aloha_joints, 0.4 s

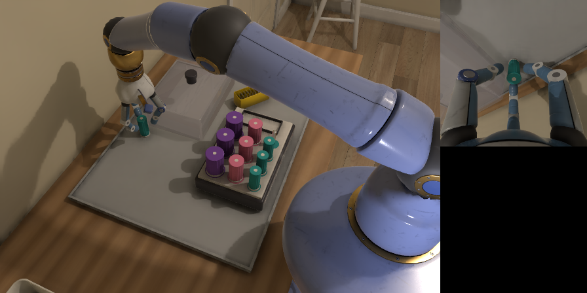R joints -7 70 -25 55 28 60 -47, 675 -45 71, 0 0 -100, 86 51 0, 40, tips 0 -28 147, 24 14 146, -24 14 146. Torso joints 568. Base. Camera 144 424 780, 34 -54 -77, -85 -52 -1
[-0.125, 1.215, -0.444, 0.963, 0.480, 1.054, -0.824, 0.28, 0.000, -0.028, 0.147, 0.024, 0.014, 0.146, -0.024, 0.014, 0.146, 0.568, 0.000, 0.000, 0.000]

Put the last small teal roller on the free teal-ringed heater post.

[-0.121, 1.225, -0.443, 0.949, 0.480, 1.056, -0.821, 0.21, 0.000, -0.022, 0.147, 0.020, 0.012, 0.146, -0.020, 0.012, 0.146, 0.568, 0.000, 0.000, 0.000]
